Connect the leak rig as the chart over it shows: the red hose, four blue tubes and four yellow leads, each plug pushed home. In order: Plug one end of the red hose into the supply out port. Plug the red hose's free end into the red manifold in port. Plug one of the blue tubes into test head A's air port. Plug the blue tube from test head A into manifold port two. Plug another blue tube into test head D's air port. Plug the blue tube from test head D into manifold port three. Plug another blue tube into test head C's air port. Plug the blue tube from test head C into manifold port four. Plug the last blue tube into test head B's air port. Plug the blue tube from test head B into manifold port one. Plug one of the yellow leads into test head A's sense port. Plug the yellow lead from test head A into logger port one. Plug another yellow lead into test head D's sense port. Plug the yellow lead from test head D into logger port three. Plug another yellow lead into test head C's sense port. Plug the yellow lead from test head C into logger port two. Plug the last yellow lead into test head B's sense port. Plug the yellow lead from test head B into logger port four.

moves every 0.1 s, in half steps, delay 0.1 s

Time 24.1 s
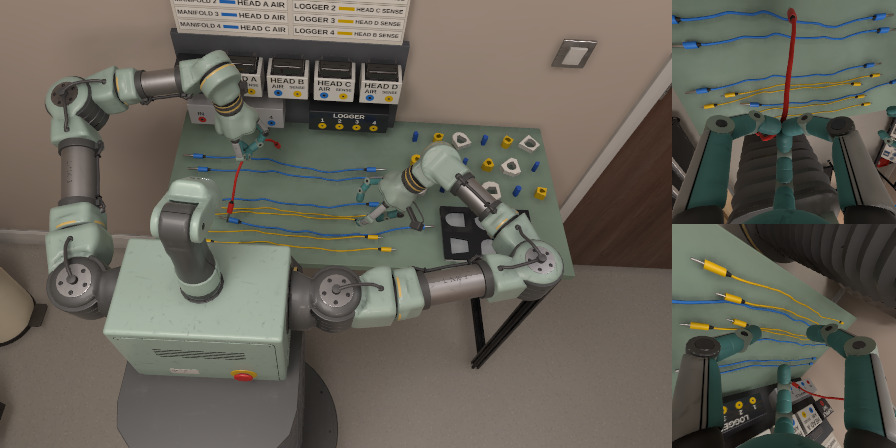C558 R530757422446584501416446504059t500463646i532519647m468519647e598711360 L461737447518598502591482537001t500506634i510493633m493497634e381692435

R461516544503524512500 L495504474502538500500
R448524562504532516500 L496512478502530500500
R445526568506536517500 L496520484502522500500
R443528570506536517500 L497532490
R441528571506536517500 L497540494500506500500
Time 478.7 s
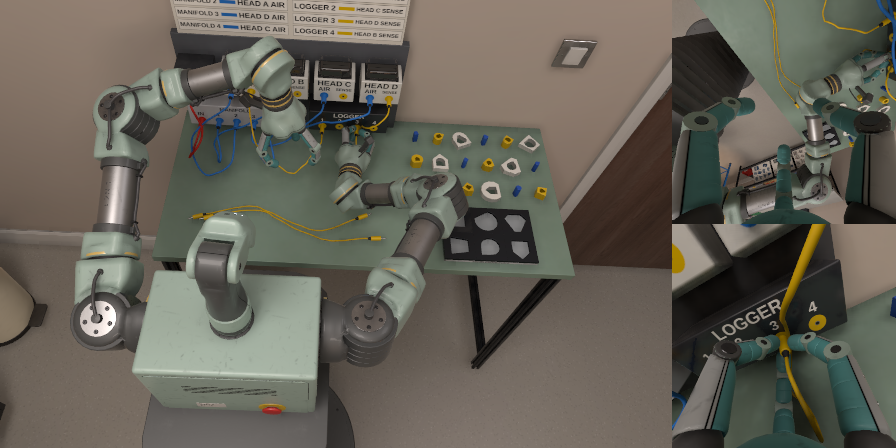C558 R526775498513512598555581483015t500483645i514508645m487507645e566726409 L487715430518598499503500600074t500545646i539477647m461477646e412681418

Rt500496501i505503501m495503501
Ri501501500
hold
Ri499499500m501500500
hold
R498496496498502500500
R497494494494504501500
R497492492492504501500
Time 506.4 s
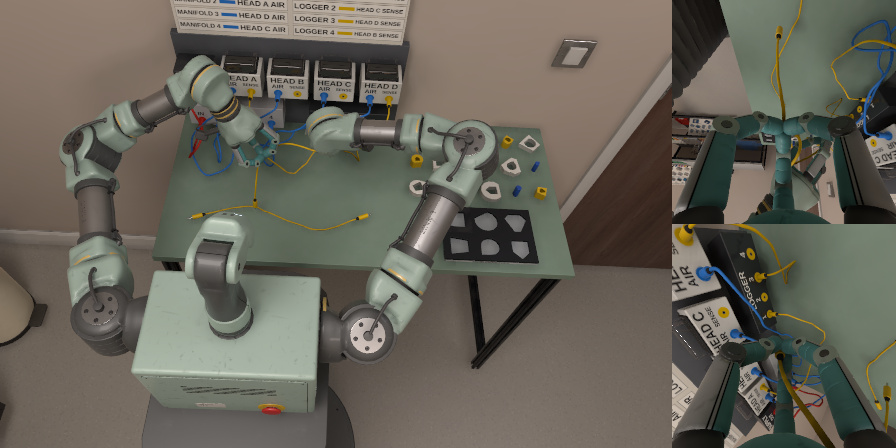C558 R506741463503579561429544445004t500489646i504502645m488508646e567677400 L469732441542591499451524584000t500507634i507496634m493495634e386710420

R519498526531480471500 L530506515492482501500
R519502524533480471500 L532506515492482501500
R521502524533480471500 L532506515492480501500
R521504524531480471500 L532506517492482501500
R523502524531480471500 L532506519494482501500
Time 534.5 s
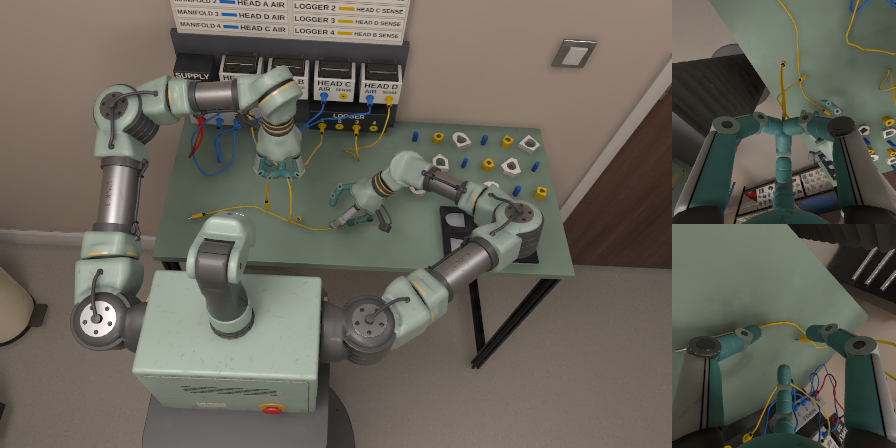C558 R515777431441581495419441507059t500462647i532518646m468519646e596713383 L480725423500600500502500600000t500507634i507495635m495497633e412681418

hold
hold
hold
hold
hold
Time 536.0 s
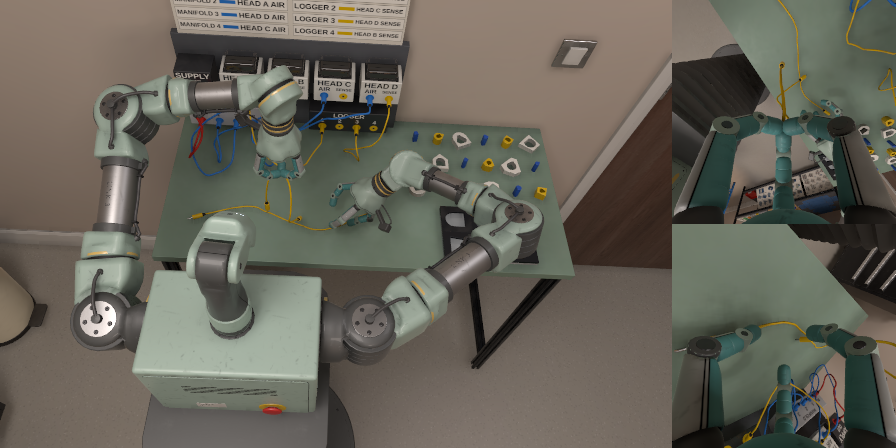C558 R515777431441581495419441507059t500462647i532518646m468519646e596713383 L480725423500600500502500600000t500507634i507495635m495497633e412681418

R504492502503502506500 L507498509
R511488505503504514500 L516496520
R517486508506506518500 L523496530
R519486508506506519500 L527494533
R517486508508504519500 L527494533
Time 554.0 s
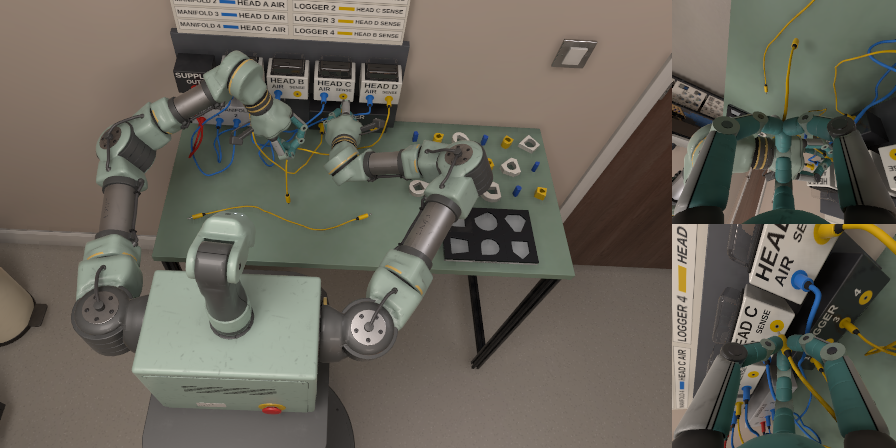C558 R515746490502526597490596474007t500490646i511507646m490506646e570697406 L485736449543590499423537552000t500507634i507495635m495497633e402711424

hold
hold
hold
hold
hold
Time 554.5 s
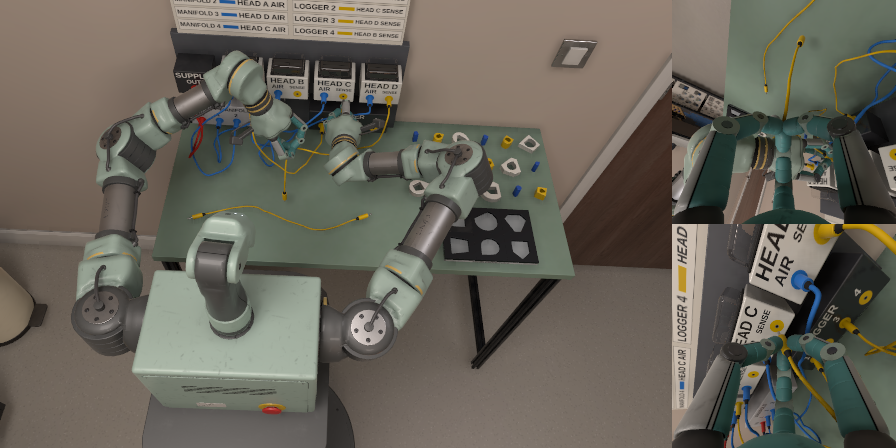C558 R515746490502526597490596474007t500490646i511507646m490506646e570697406 L485736449543590499423537552000t500507634i507495635m495497633e402711424

hold
hold
R497494508492498501500 L499498506
R498492518486498501500 L497498514
R496490521488498501500 L498498516
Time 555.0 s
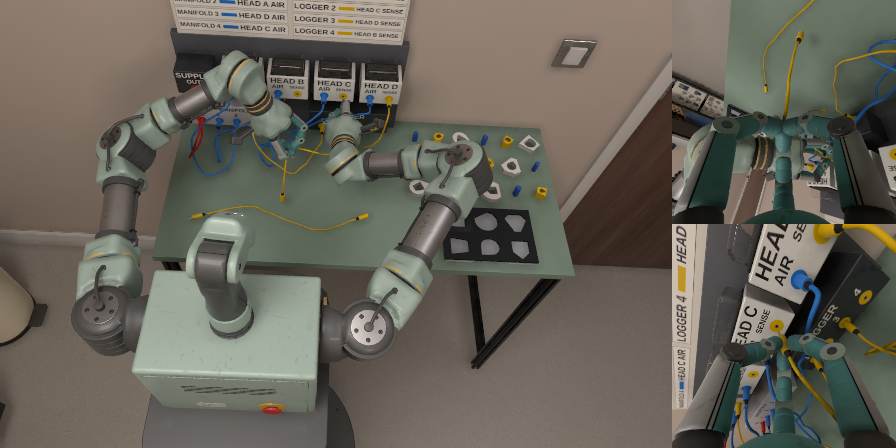C558 R515746491501527596490596473007t500490646i511507646m490506646e570697406 L485736450543590499423537552000t500507634i507495635m495497633e402711424

R497494514t500509496i487492492m514492492 L499498512
R497494510 L499498510
R499496508 L499498508
R499496506
hold
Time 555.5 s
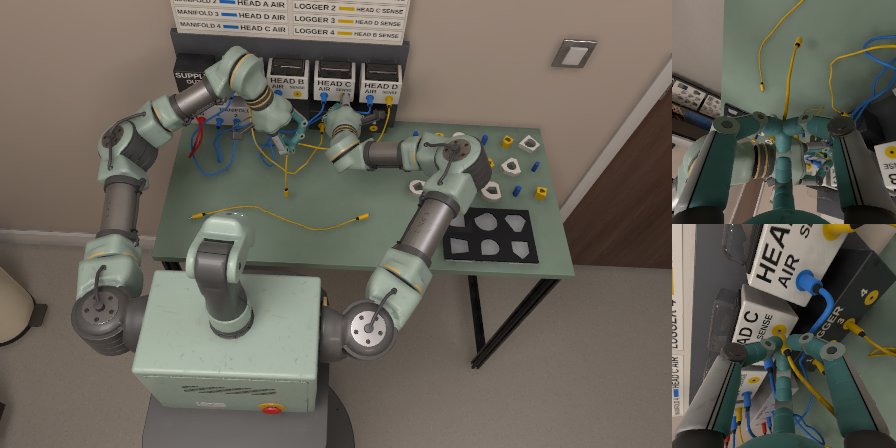C558 R515745495500532595490594468007t500490646i511506646m490505646e569694406 L485736453543590498423537552000t500507634i507495635m495497633e403710424

hold
hold
hold
hold
hold
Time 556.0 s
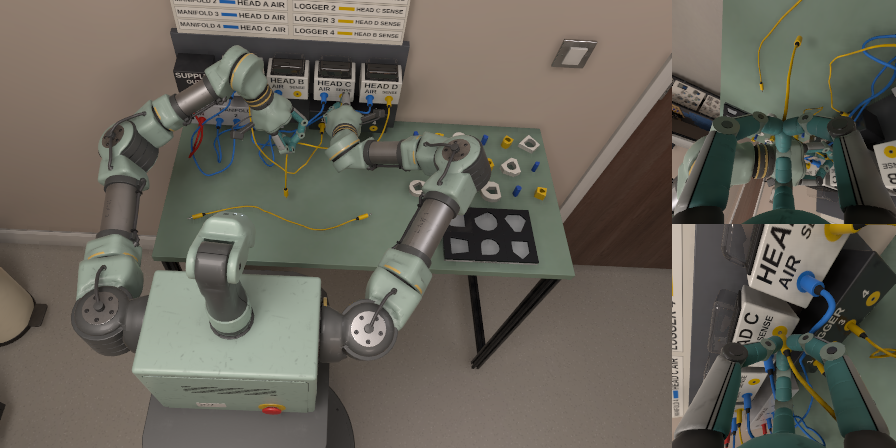C558 R515745495500532595490594468007t500490646i511506646m490505646e568694406 L485736453543590499423537552000t500507634i507495635m495497633e403710424

hold
hold
hold
hold
hold
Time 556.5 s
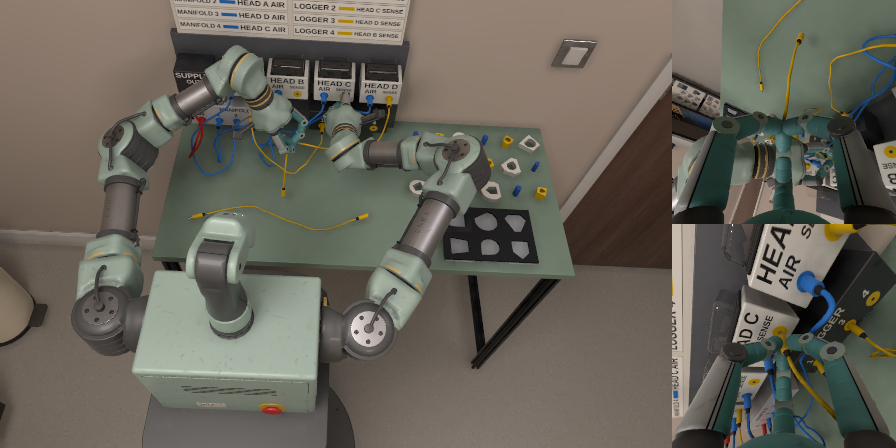C558 R515745495500532595490594468007t500490646i511506646m490505646e568694406 L485736453543590499423537552000t500507634i507495635m495497633e403710424

hold
hold
hold
hold
R499500506508500499500t500512493i483491489m517490489 L498496504t500493495i491506492m507504494
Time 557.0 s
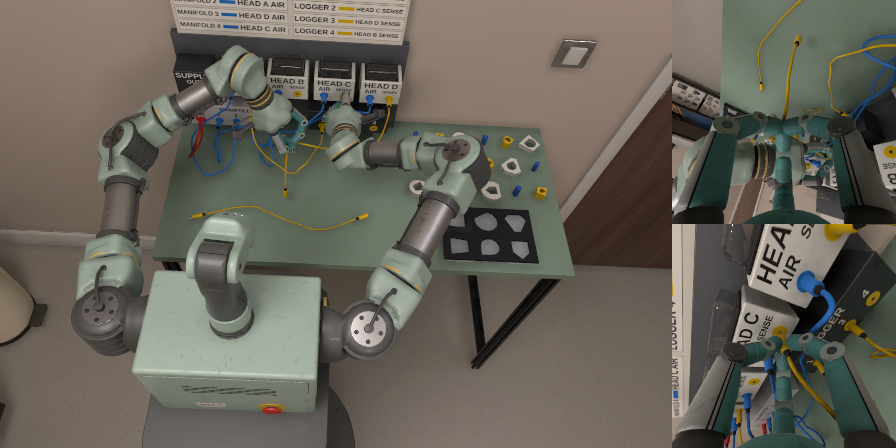C558 R515745495500532595490594468007t500490646i511506646m490505646e568694406 L485736453543590499423537552000t500507634i507495635m495497633e403710424

R499500512514500499500t500519488i474486481m526486481 L499496512t500489492i485509487m512508489
R498500520514500499500t500522486i472484478m529484477 L498496518t500484487i479513479m518511482
R498498524510500499500i472484478 L498498520t500484486i478513478m519512481
R498496518506500499500m529484477 Lt500484486
R499496514
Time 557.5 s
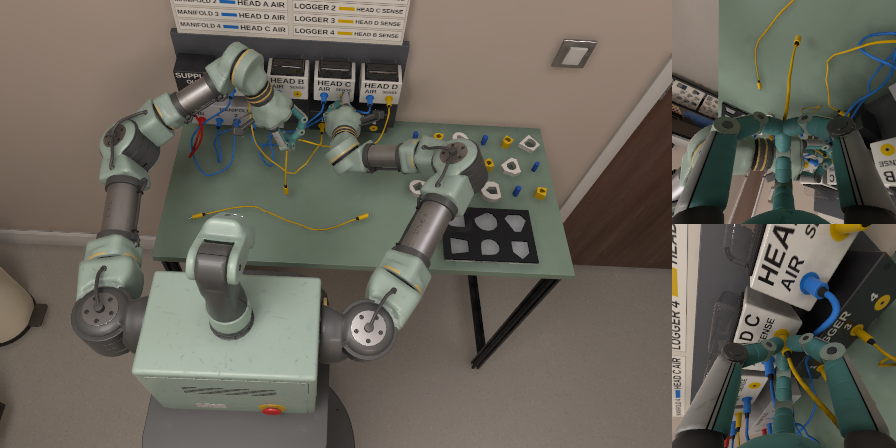C558 R515746497501526596490596474005t500492645i510506646m490505646e568697407 L485736456543590498423537552000t500506634i507495634m496497633e404709424

hold
R498496504 L498498496
R498496496 L499498490
R497496492 L499496486
R497496490
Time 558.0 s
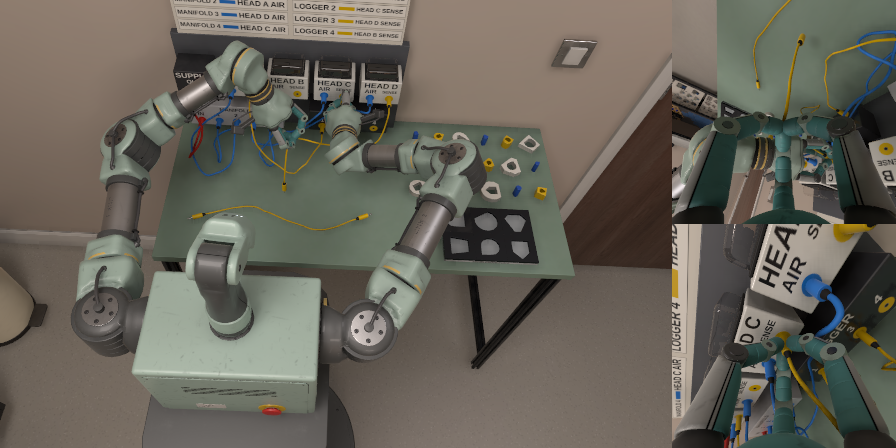C558 R515746498501525597490596475005t500492645i510506646m490505646e568698408 L485736457543590499423537552000t500506634i507495634m496497633e404709424

L497496490
hold
hold
hold
hold
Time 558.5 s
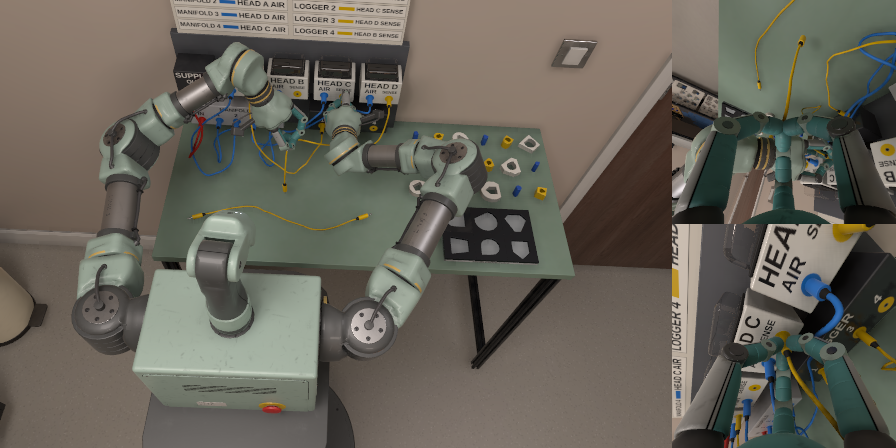C558 R515746498501525597490596475005t500491645i510506646m490505646e568698407 L485736456543590499423537552000t500506634i507495634m496497633e404710424

hold
hold
hold
hold
hold
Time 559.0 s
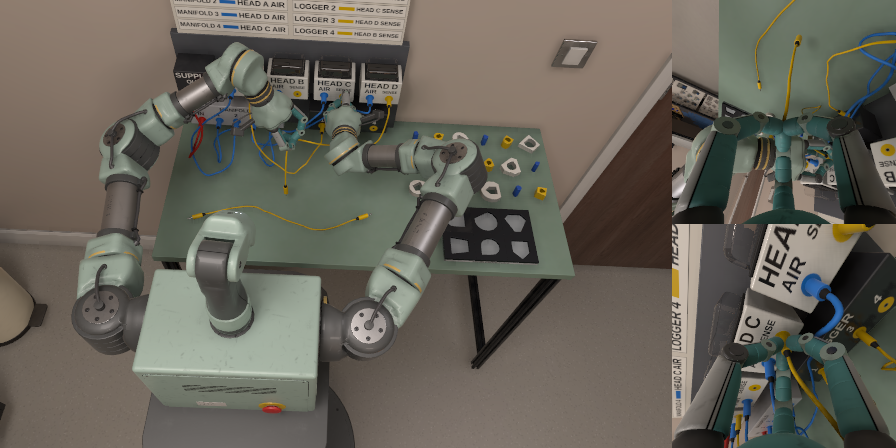C558 R515746498501525597490596475005t500491645i510506646m490505646e568698407 L485736456543590498423537552000t500506634i507495634m496497633e404710424

hold
hold
hold
Rt500518488i475486481m526486480
Rt500504495i489494491m512494491
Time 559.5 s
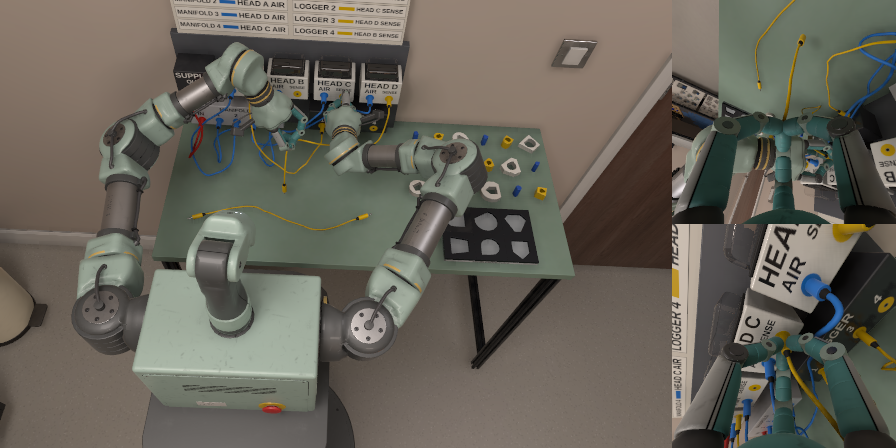C558 R515746498501525597490596475005t500491645i510506646m490505646e568698407 L485736456543590498423537552000t500506634i507495634m496497633e404710424

Rt500488500i506504499m494504499
Rt500484501i512508501m487509501 Lt500483486
Rt500483503i513509502m486510502
Rt500492502i512507502m490506502
R500498500i509505501m497502500 L500498498
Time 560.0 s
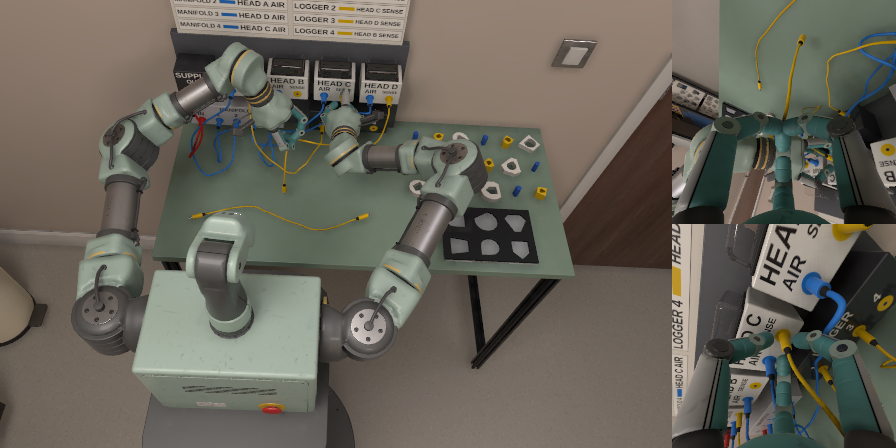C558 R515745497501525597490596475025t500478646i517510645m482510646e568698407 L485736455543590499423537552000t500506634i507495634m496497633e404710424

hold
hold
Ri502500500
R499486486500502502500i501498500
R501470466496502504500
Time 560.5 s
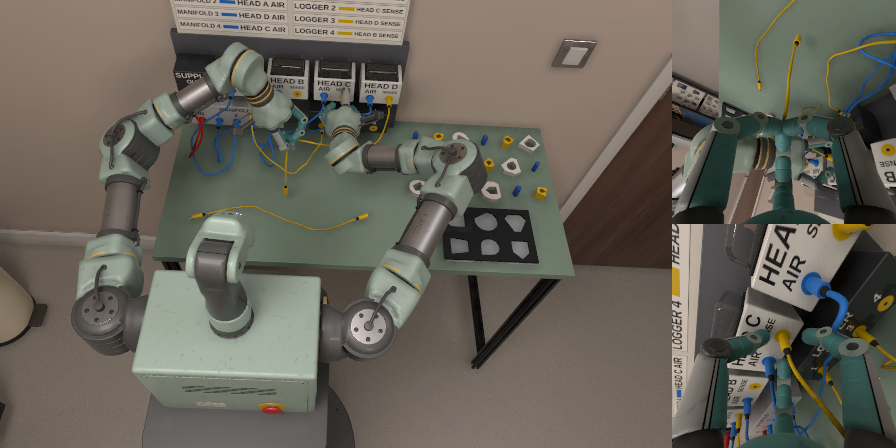C558 R515746497501525597490596475041t500473647i526517647m477513646e568698407 L485736455543590498423537552000t500506634i507495634m496497633e404710424

R501450450491504509500t500491499i509502500m492504500
R500436442485508516500t500489499i512504499m490505500e515442474
R500428440480512522500i512505499e511430471
R500424442475514527500i503502500e509424467
R503430445471514531500i497500500m499501500e510428463
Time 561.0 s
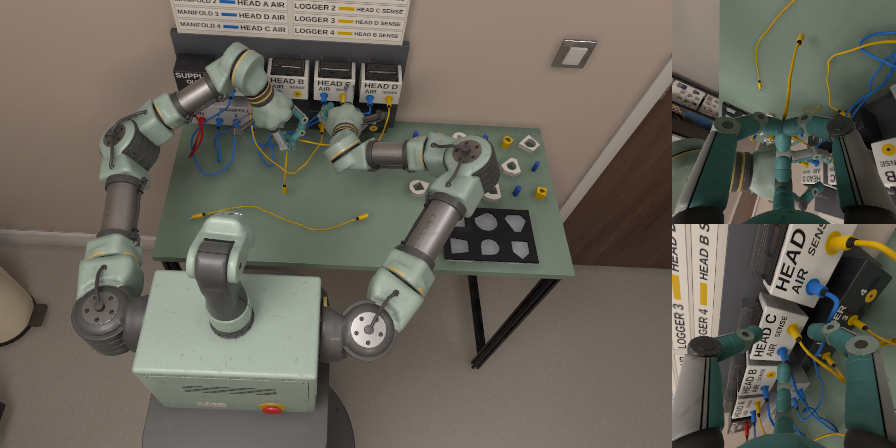C558 R515736488503532595480593469060t500463646i536519646m469518646e572689403 L485736455543590499423537552000t500506634i507495634m496497633e404710424

R507444449469514533500
R515464450469516533500i497499500
R521482450469516533500
R527498451469516531500
R529508453469516531500
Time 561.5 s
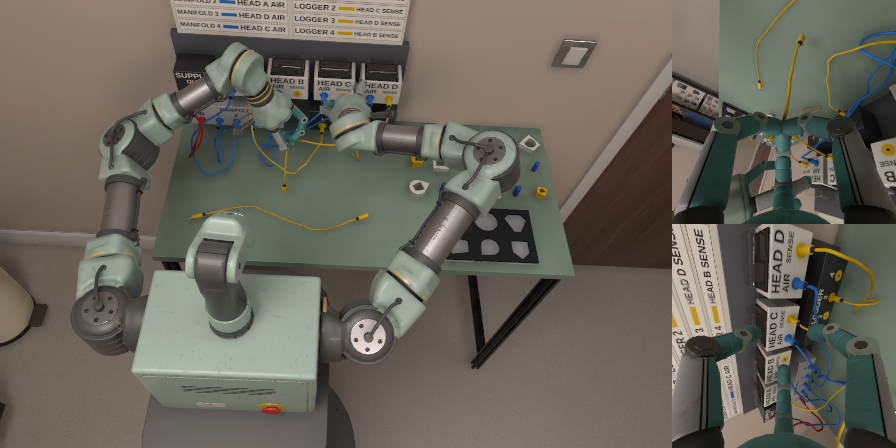C558 R518726477502553585455576454060t500462646i533519646m468519646e576677393 L485736455543590499423537552000t500506634i507495634m496497633e404710424

R532512455469516533500 L500498496500498500500
R530514455469516533500 L500498496500496500500
R532514455471516533500 L503496492498492500500
R530514455471516533500 L507496487494486501500
R532516455469516533500 L510496481490478501500
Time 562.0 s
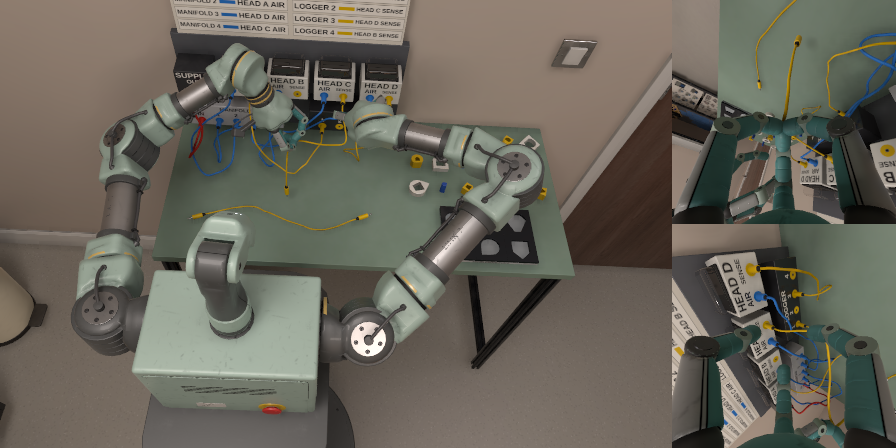C558 R525729467496571571433550446060t500462646i533519646m468519646e584676385 L485736455543590499422538550000t500506634i507495634m496497633e404710424

R531516453469516533500 L514498475486470501500
R533516450469514531500 L517498470484466500500e518520502
R533516452469514531500 L521500468482464500500
R532516455469516533500 L521502472484466500500
R532516457469516533500 L518506478486470501500
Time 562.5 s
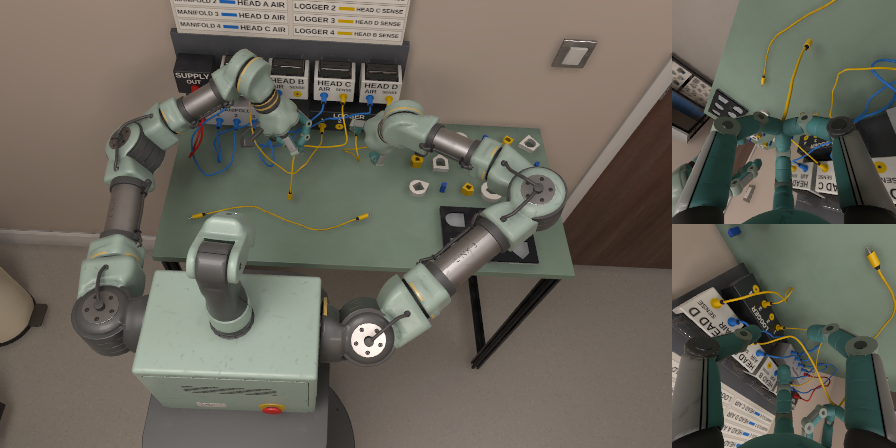C558 R532733458486582556419522446060t500462646i533519646m468519646e593680376 L488736451543590499414541531000t500506634i507495634m496497633e407712424

R528520455469516533500 L512510483490478501500
R524522457469514531500 L507516487494486501500
R514530462469516531500 L501522492
R503536468471516533500 L500526496
R491546473471516533500 L504526500
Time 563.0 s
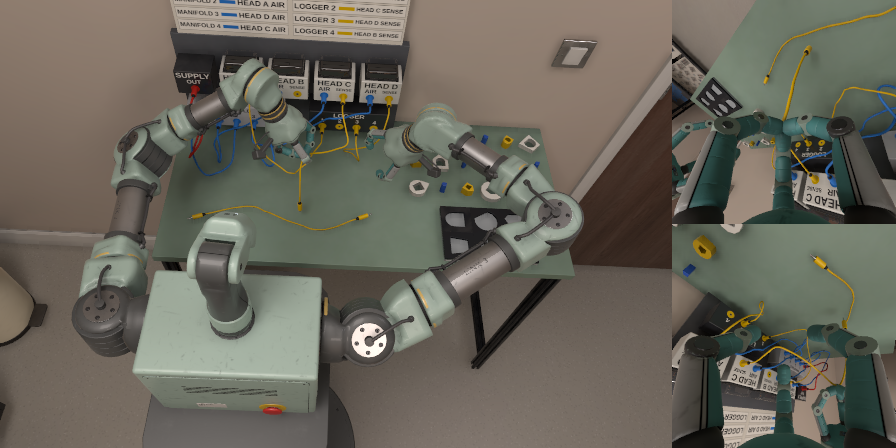C558 R538739447468587537411486457060t500462646i533519646m468519646e600687369 L492739447542591499410542511000t500506634i507495634m496497633e409716424

R481552474471516533500 L512522499
R476556476469516533500e503528510 L522516498
R474558479469516533500 L530508497
R472558479469514533500 L538504496
R472558479471514533500 L542500496
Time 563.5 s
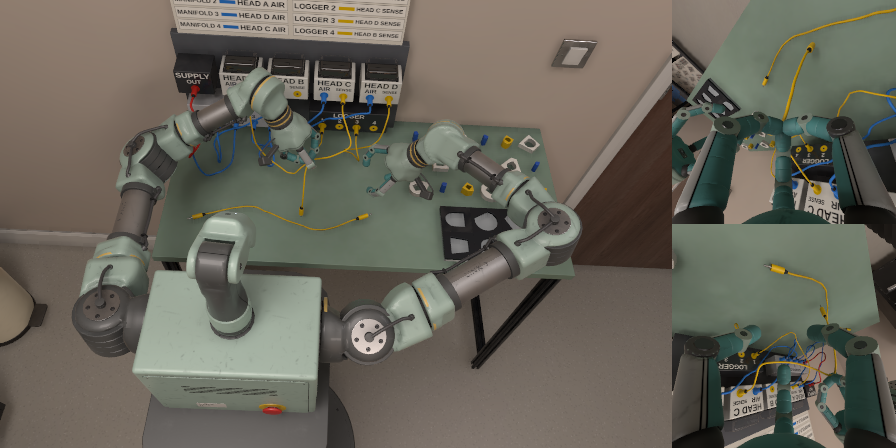C558 R535751442450583523414455474060t500462646i533519646m468519646e602694369 L496744447542591499410542511000t500506634i507495634m496497633e412719424

R472560477471516533500 L536498496
R470562477471516531500e503558512 L522498496
R468562477471516531500
R470562479471516533500
R476550482475514527500
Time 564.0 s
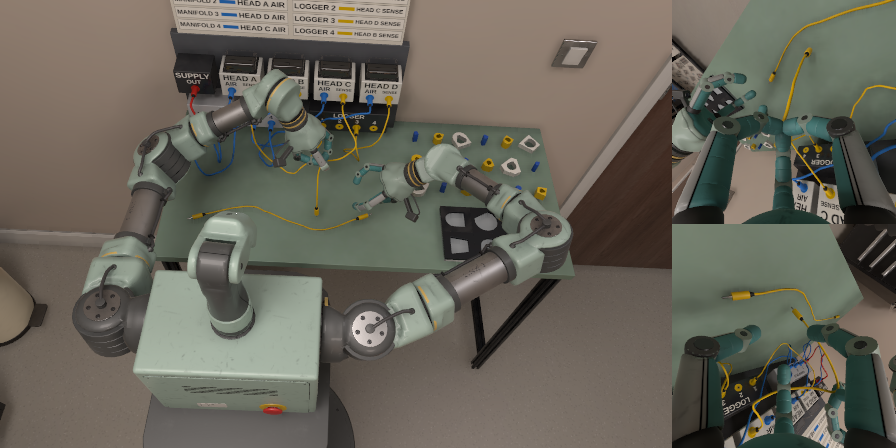C558 R528765437432573512427432497060t500462646i533519646m468519646e603705371 L503744447542591499410542511000t500506634i507495634m496497633e418718424

R487528487486508518500
R493508493
hold
hold
hold
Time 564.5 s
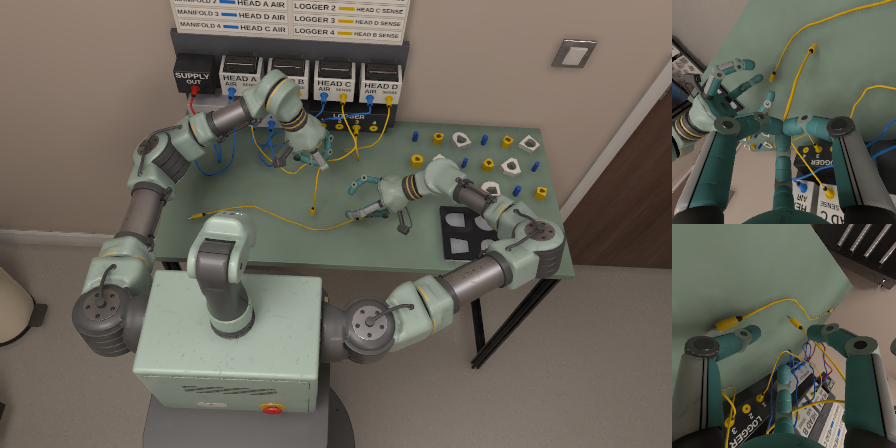C558 R525771435424565508436424509060t500462646i533519646m468519646e603711371 L503744447542591499410542511000t500506634i507495634m496497633e418719424

hold
hold
L496496500
hold
hold
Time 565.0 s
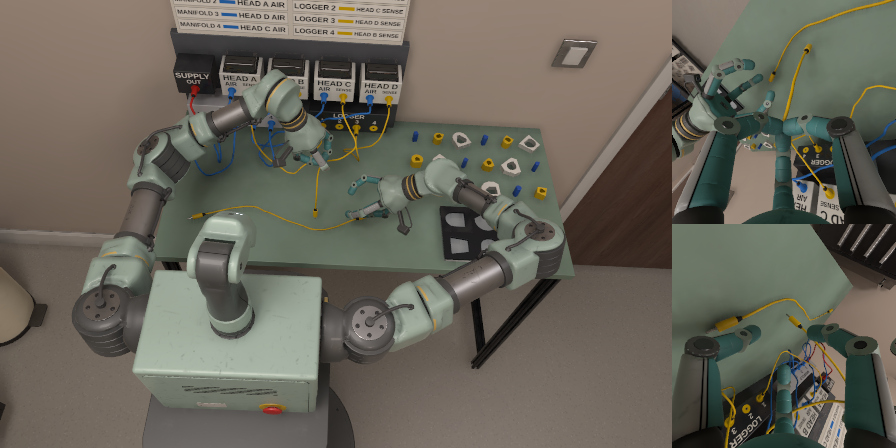C558 R525771435424565508436424509060t500462646i533519646m468519646e603711371 L503744447542591499410542511000t500506634i507495634m496497633e418719424

L498498498
hold
hold
hold
hold
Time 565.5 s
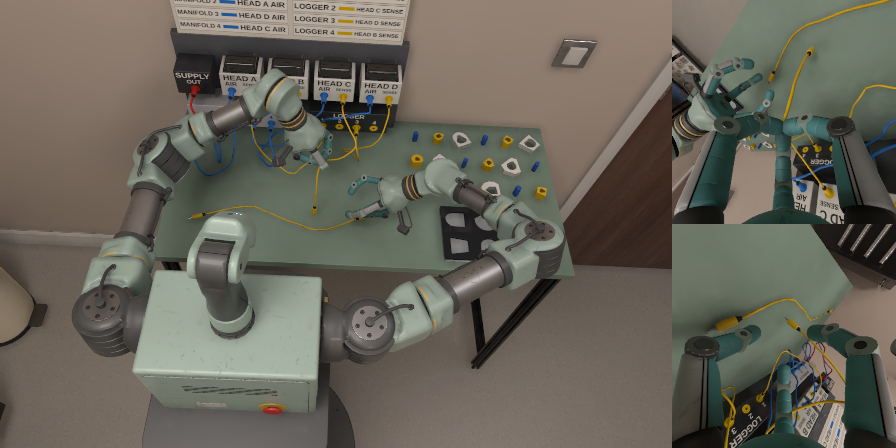C558 R525771435424565508436424509060t500462646i533519646m468519646e603711371 L502744447542591499410542511000t500506634i507495634m496497633e418718424

hold
hold
hold
hold
hold
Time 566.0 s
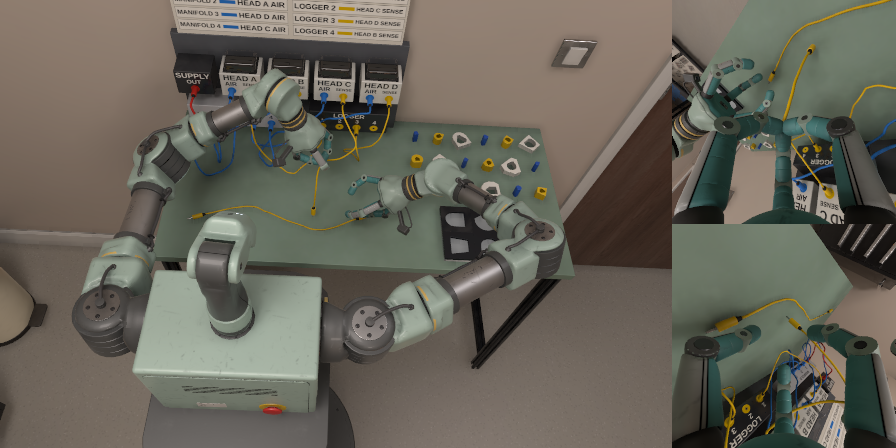C558 R525771435424565508436424509060t500462646i533519646m468519646e603711371 L502744447542591499410542511000t500506634i507495634m496497633e418719424

hold
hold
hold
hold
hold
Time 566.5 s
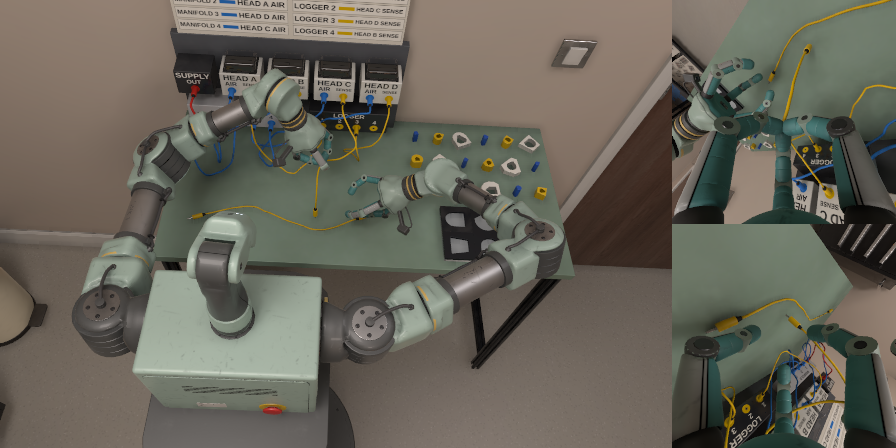C558 R525771435424565508436424509060t500462646i533519646m468519646e603711371 L502744447542591499410542511000t500506634i507495634m496497633e418718424

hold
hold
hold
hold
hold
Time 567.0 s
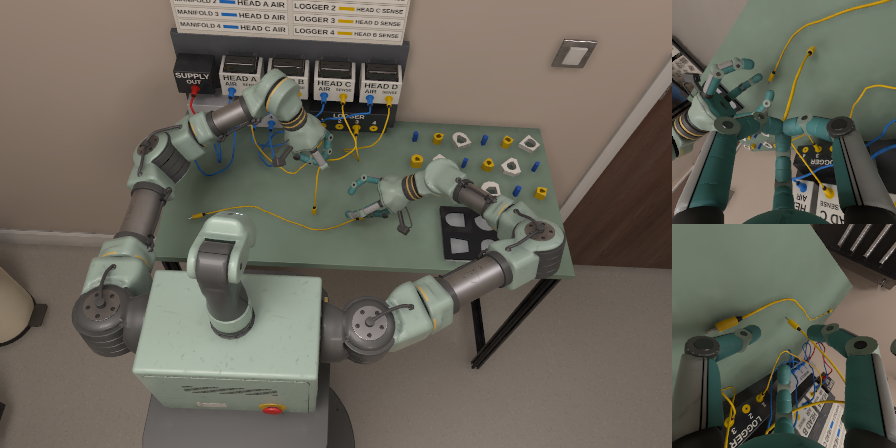C558 R525771435424565508436424509060t500462646i533519646m468519646e603711371 L502744447542591499410542511000t500506634i507495634m496497633e418718424

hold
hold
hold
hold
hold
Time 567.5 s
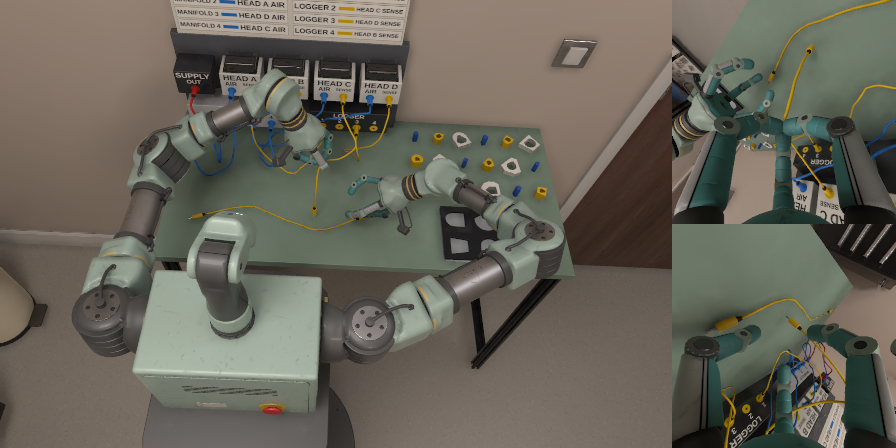C558 R525771435424565508436424509060t500462646i533519646m468519646e603711371 L502744447542591499410542511000t500506634i507495634m496497633e418718424

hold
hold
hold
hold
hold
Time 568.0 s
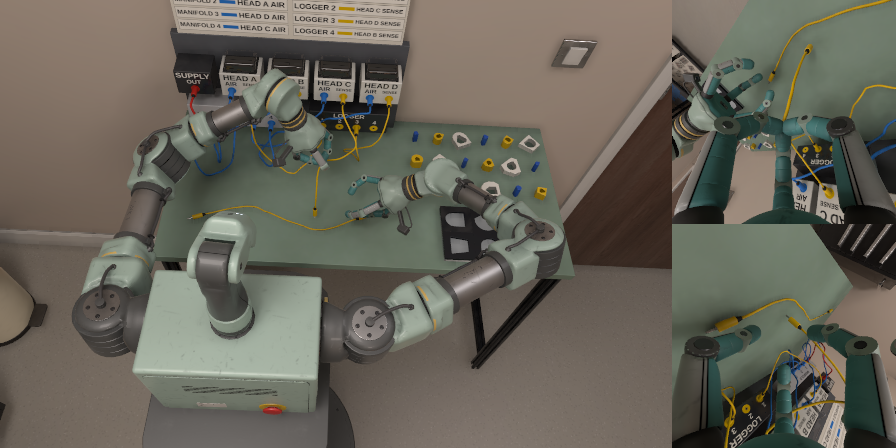C558 R525771435424565508436424509060t500462646i533519646m468519646e603711371 L502744447542591499410542511000t500506634i507495634m496497633e418718424

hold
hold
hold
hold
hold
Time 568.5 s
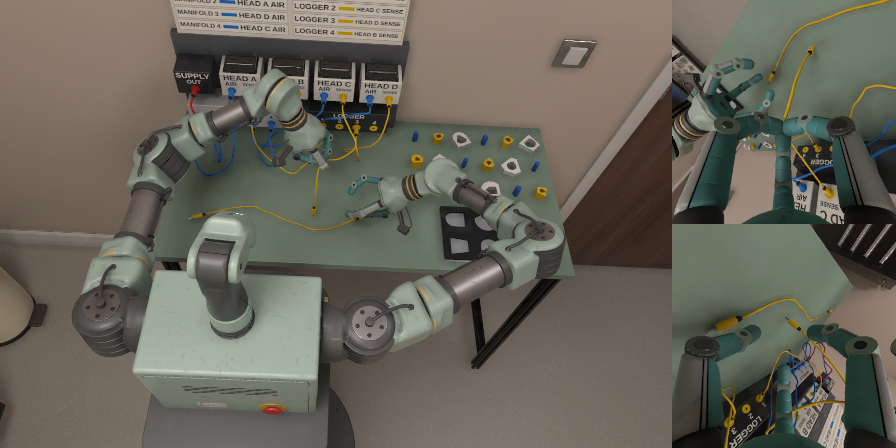C558 R525771435424565508436424509060t500462646i533519646m468519646e603711371 L502744447542591499410542511000t500506634i507495634m496497633e418718424

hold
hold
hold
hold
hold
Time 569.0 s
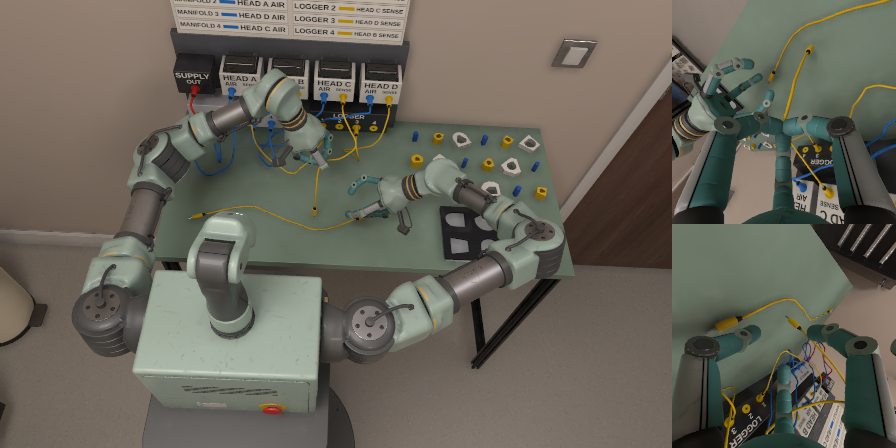C558 R525771435424565508436424509060t500462646i533519646m468519646e603711371 L502744447542591499410542511000t500506634i507495634m496497633e418718424

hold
R506498497 L514498497
R512498497 L530498495
R518498496 L542498494
R518498496 L542498496
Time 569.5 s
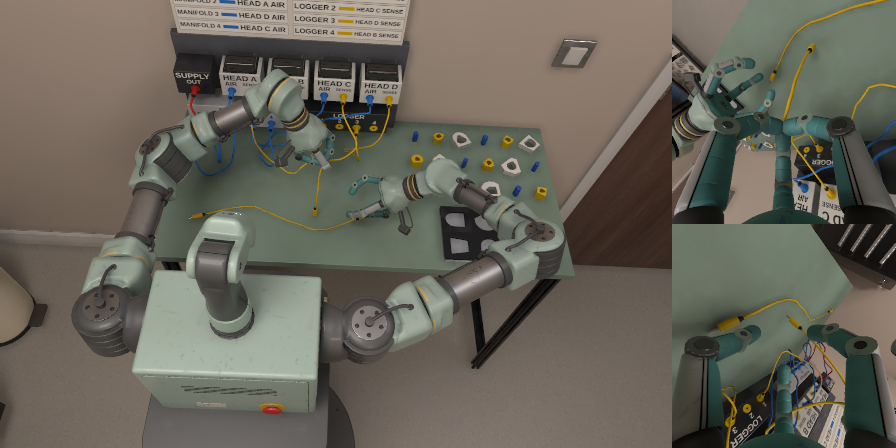C558 R526771435424565508436424509060t500462646i533519646m468519646e603711371 L504745447542591499410542511000t500506634i507495634m496497633e420718424

L528498497
hold
R498496498 L500496498500498498500
hold
R498496498
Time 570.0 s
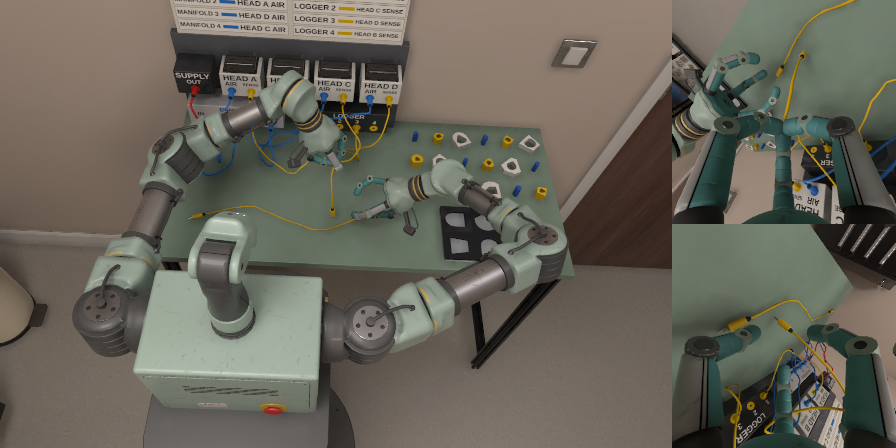C558 R529772435424565508436424509060t500462646i533519646m468519646e604712370 L511745447542591499410542511000t500506634i507495634m496497633e425717424

hold
hold
hold
hold
hold
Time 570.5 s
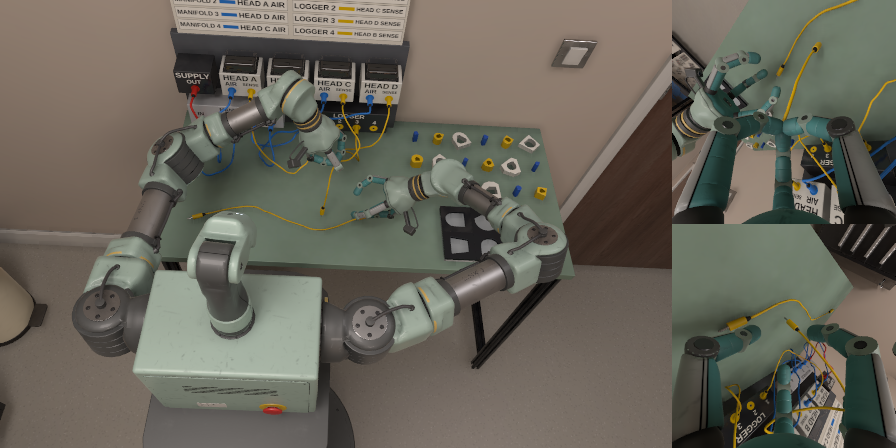C558 R529771435424565508436424509060t500462646i533519646m468519646e604712370 L511745447543590499410542511000t500506634i507495634m496497633e425718424

hold
hold
hold
hold
hold
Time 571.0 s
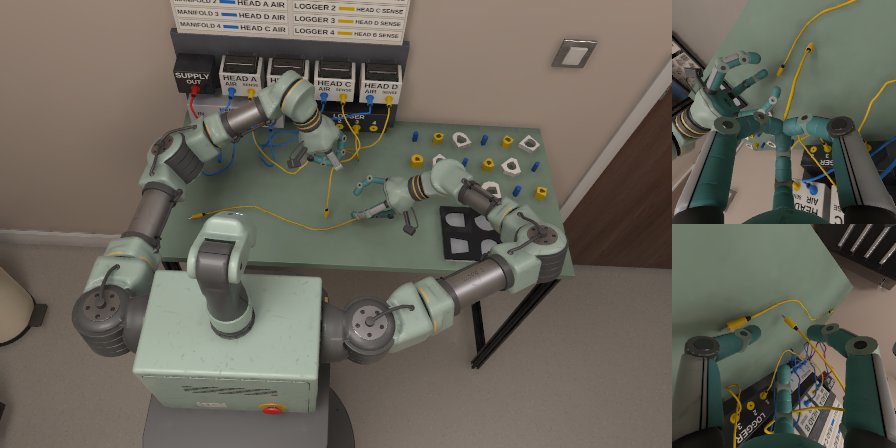C558 R529771435424565508436424509060t500462646i533519646m468519646e604712370 L510745447543590499410543511000t500506634i507495634m496497633e425718424

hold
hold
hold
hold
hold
